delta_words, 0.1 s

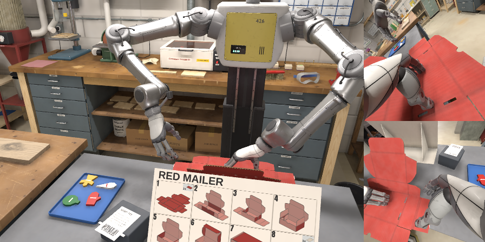R -24 594 1008, 61 78 17, -21 36 -91, 81, tips 11 3 134, 25 99 136, 7 99 135, -11 100 131. L 235 711 981, -3 100 -7, 99 2 -13, 86, tips 10 1 133, 23 -100 135, 7 -101 135, -12 -102 131. Base. Camera 1568, 0 43 90, 100 1 0

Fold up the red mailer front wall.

R right 17 down 8 away 11 tipnear 4 ccw 6 tipleft 6 open 5t499497500i500503500m500504500r500503500 L right 1 down 8 near 2 tipaway 3 cw 1 tipright 1 close 2t500497501i502500501m500500500r500500500 B500500500
